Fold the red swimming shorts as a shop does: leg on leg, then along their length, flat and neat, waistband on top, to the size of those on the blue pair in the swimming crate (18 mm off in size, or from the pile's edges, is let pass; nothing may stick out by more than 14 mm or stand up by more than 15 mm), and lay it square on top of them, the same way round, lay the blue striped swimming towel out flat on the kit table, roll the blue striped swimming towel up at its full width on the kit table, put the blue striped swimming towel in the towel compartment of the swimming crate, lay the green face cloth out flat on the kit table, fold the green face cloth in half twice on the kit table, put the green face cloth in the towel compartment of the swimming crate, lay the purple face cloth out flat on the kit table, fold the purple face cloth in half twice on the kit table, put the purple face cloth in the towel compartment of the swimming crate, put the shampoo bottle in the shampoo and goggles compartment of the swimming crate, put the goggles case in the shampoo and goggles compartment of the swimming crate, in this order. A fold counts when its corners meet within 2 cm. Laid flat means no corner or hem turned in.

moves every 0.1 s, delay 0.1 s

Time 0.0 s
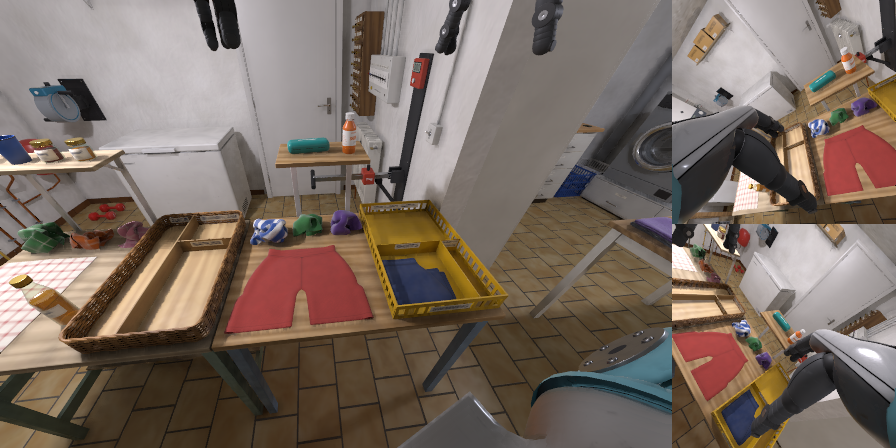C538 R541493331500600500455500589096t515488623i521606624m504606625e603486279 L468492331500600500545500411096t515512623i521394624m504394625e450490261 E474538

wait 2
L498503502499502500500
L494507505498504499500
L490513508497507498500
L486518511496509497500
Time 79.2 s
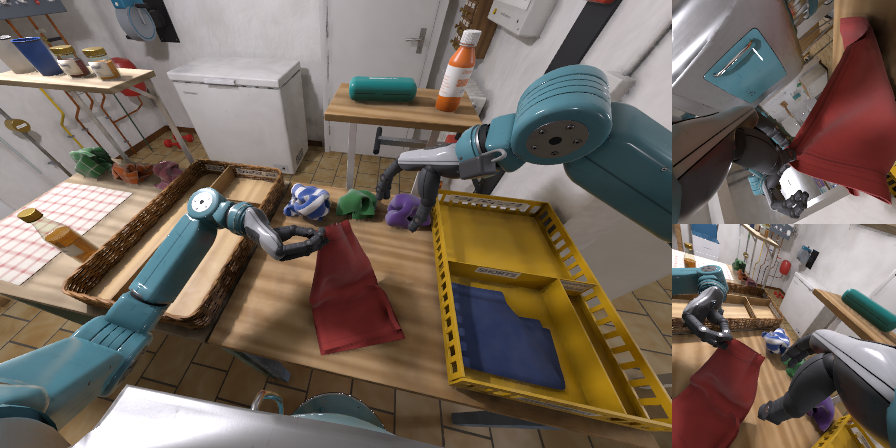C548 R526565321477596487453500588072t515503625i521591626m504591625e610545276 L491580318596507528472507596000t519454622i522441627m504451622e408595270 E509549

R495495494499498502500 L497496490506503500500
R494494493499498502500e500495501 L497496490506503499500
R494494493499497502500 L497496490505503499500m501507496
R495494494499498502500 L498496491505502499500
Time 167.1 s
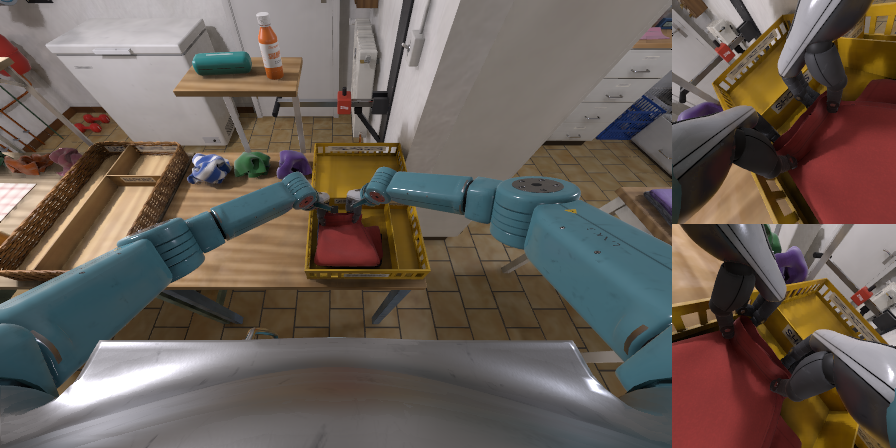C557 R513649356494598479468518593005t516537624i521558626m504557625e572565302 L489649353509598480481482403000t514463624i516445625m507456566e428580292 E500557

R501499499510501503500t500492500i500506500m500507500 L500499499510501498500t501509500i499491500
R501499499509501503500t500490500i500509500m500509500 L500499500510501498500t500511500i499489500
R502499501509501503500 L500499502509501498500t500509500i500491500m500500502
R501498504509501503500t500495500 L500499505509501498500
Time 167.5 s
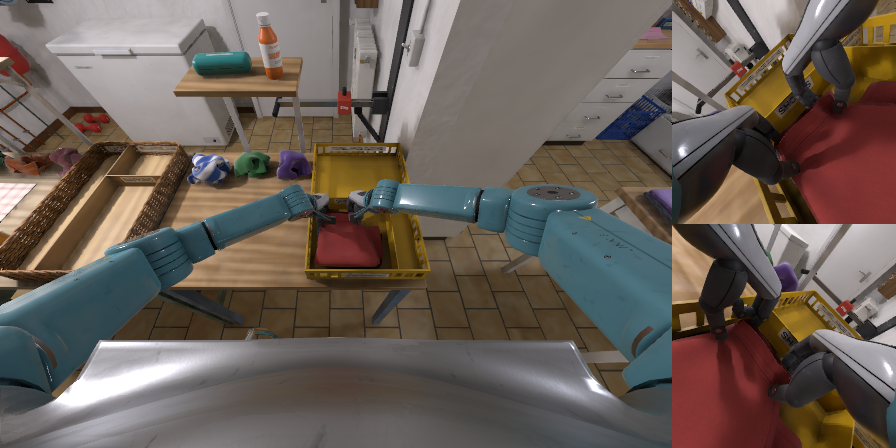C557 R513648356490599493468504595024t515528625i521566626m504566625e579566300 L489648353511599494480496402013t515473624i515434625m507456574e423582288 E500557

R501498507508502503500 L500499508509501498500
R501498509508502503500 L500499509508502498500
R502498508508502503500 L500497509508502498500
R502497505508501502500 L500496506508501498500t500499500
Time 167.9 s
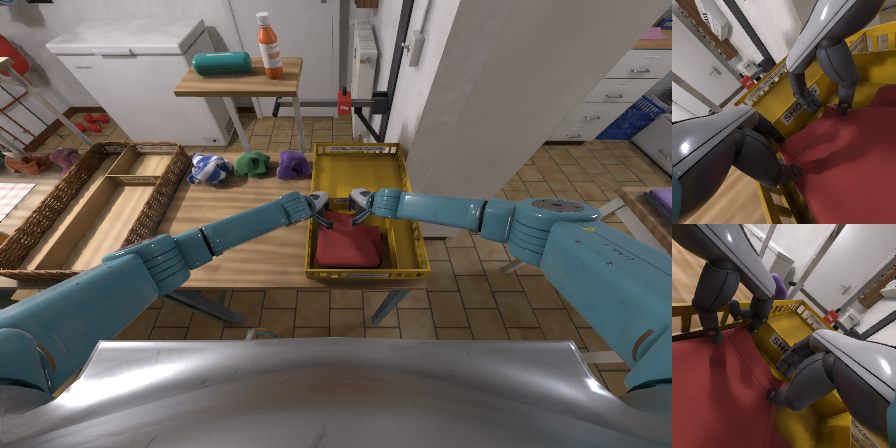C557 R514647360486599505471491595029t515525624i521569626m504569626e581570296 L489647357514599506477509403017t515475624i516431625m507457575e421584286 E500557

R503493502 L500494502504502499500t500494499i500504499m500500499
R504490499500498500500 L499491499500504500500t501490498i501508498m500500497
R505485495498497500500 L498485497498505501500t501488498i501510498
R506481492498497499500 L498481494498504501500t500505501i499497501m500500501
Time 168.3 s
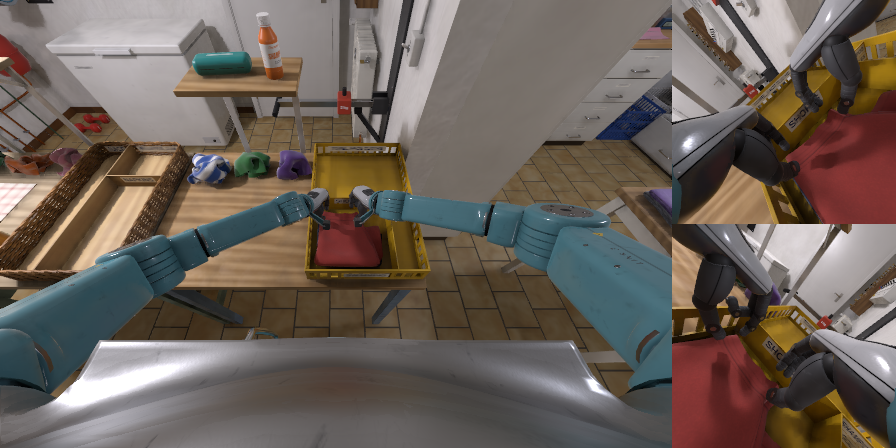C557 R515644361484598510470486594029t515525624i521569626m504569625e584571295 L489644358515598510474514405007t516469623i516436624m507457573e419583285 E500557

R508476489497496499500e519479504 L497475492498504501500e484486507
R509471487497496499500e521475503 L497471490497505501500
R510468484497497499500e524476499 L496468488497505501500
R510469483497497499500e523478497 L496468487498504500500
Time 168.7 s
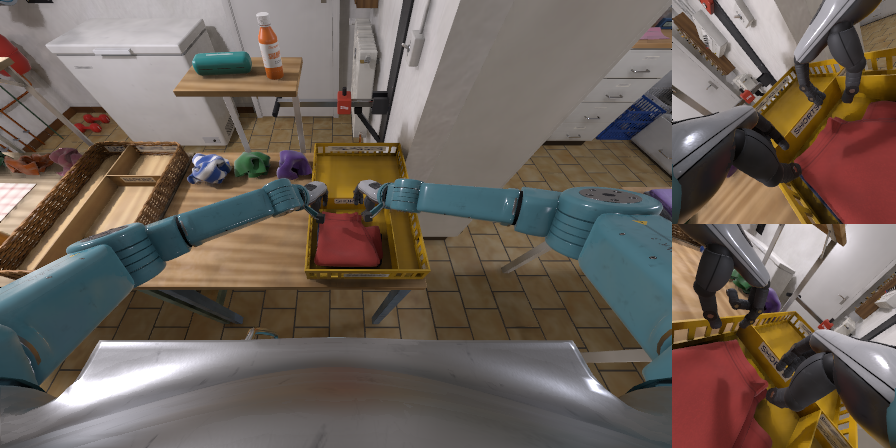C557 R518633355485599506465489593030t515525624i521569626m504569625e592563296 L487633354514599506467510406015t515475624i515432625m507457574e413578288 E500557

R507480488e514485498 L497479491498502500500
R502492496 L499492497499501500500
hold
hold
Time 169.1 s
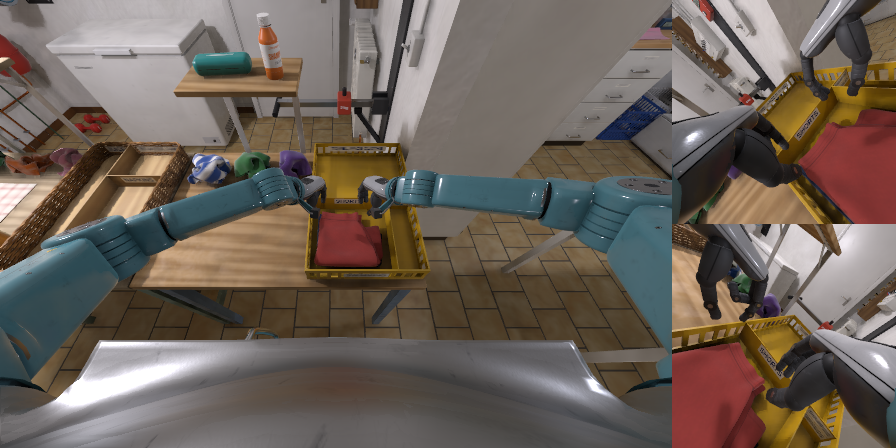C557 R521626352486599503463492593030t515525624i521569626m504569625e598557295 L487626351515599504464509407016t515475624i515432625m507457574e408574289 E500557

hold
hold
R496500491500493499500t500495500i500505500m500505500 L492496496501503501500t500501500i500498500
R492501482500485498500t500498500i500502500m500502500 L483493492502506501500t500503500i500497500
R490502478500482497500t500493500i500506500m500507500 L479491489502507500500
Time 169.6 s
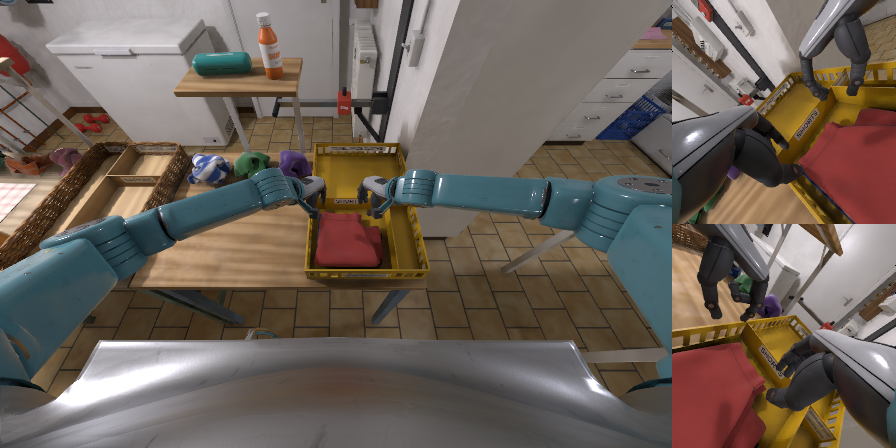C557 R520626350486599503460492591031t515524624i521570626m504570626e598557295 L485626351514599504463509408016t515475624i515431625m507457574e407574288 E500557

R489502478500482497500t500498500i500501500m500501500 L479492489502507500500t500503500i500497500
R489503480500482497500t500493500i500506500m500506500 L480492490502507501500
R489503480500482497500t500499500i500501500m500501500 L480492490502508501500t500502500i500498500
R489504481500482497500t500494500i500506500m500506500 L480491489502508501500t500502500
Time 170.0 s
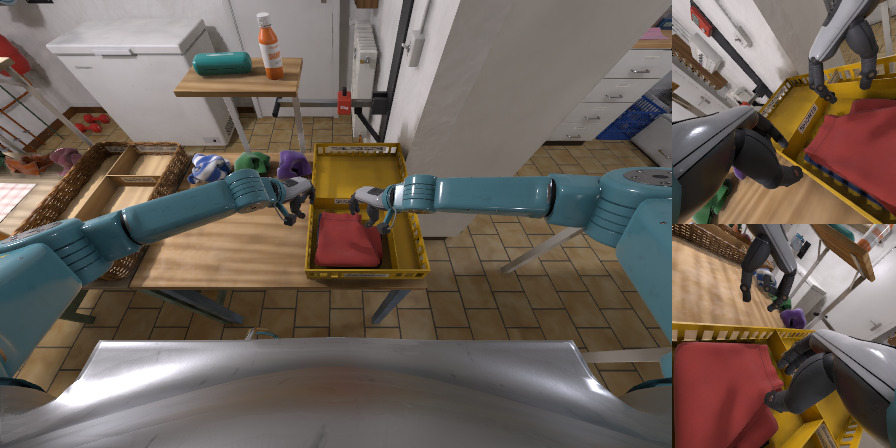C557 R516627341490600500437494577041t515519624i522575626m504575626e599554296 L477622346514599506453512412021t515478624i515428625m507457574e397570284 E500557

R488504482499482497500t500499500i500501500m500501500e490486511 L479491489502507501500t500503500i500498500
R487505482500483498500t500493500i500507500m500506500e489487511 L480492490501507500500
R486506482500484498500t500498500i500501500m500501500 L480492490501507500500t500503500i500497500
R484507480500483498500t500494500i500506500m500506500 L480492489502507501500
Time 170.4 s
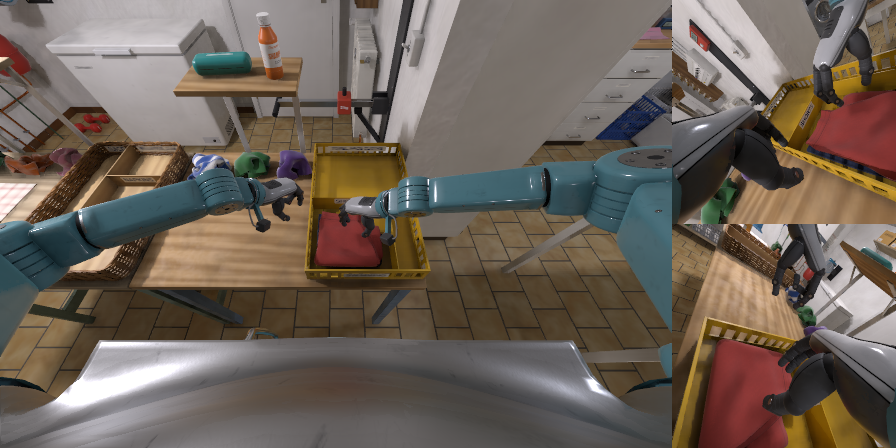C557 R511629333495600499419496558050t515514625i522579626m504580626e595549300 L468618342513599508444514418025t515481624i515426625m507457574e387564279 E500557

R483508481501483498500t500498500i500502500m500502500 L479492489502507501500t500502500i500497500
R483510481501484499500t500493500i500507500m500507500 L479492490502507501500t500502500
R483511482500484499500t500498500i500502500m500502500 L480491490502508501500t500503500i500498500
R485512484500483498500t501493500i499506500m500507500 L480491490502508501500
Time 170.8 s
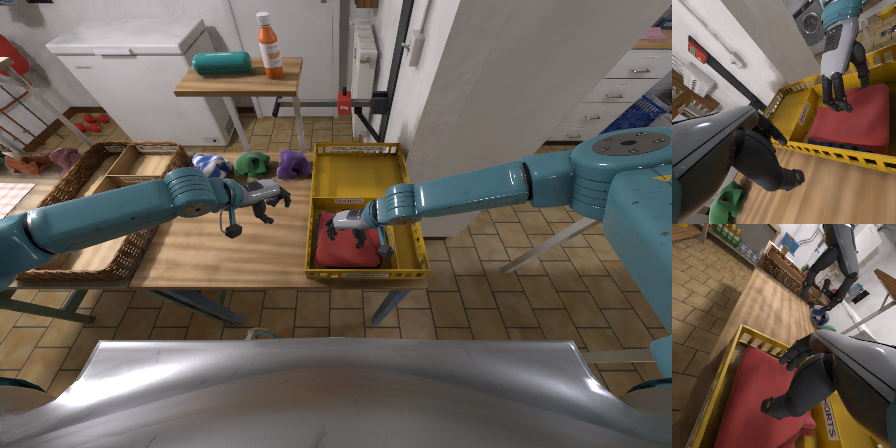C557 R504632325497600499407498537060t515509625i522585626m504585626e588547304 L459615337513599509436516425029t515483624i515422625m507457574e379557273 E500557

R487512486501483498500t501497500i499503500m500503500e472490511 L480492490501507500500t500503500i500498500
R490513489501484498500t500493500i500507500m500507500e470490510 L481493490501507500500
R494513493500485498500e470489509 L482492490502506501500
R497515498500490499500 L488495493501504501500
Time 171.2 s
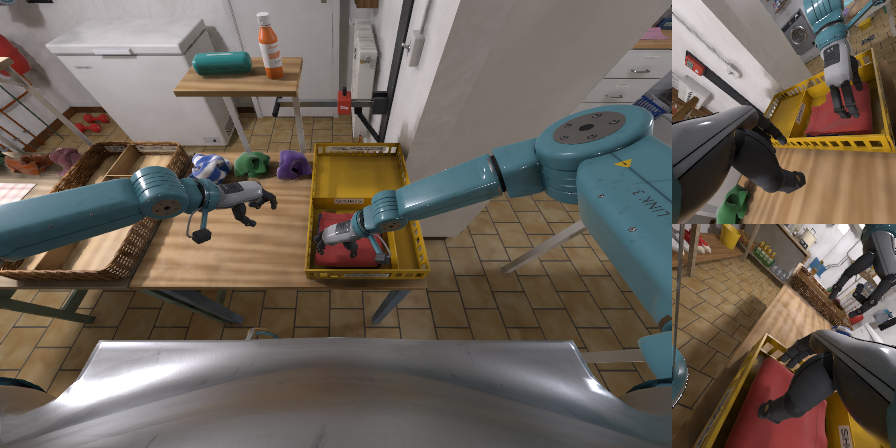C557 R499638319500600499401500513072t515503625i521591626m504591626e576543308 L451611333513599511428517433033t515486624i515421625m507457574e373551267 E500557

R498518500e496517498 L495498498500502500500
R500522500e503527494
R501524500e504530492
R500521500e505526491
